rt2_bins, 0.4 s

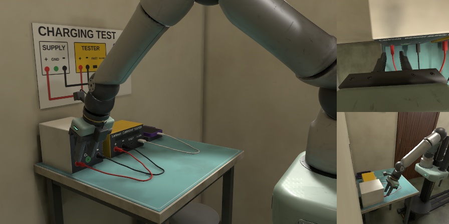R 644 218 59, 42 0 -91, 0 -100 0, 34. Base. Camera 3 710 341, 57 -80 -20, -82 -58 0

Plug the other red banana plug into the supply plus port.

0 99 121 166 128 142 128 128 128 128 128
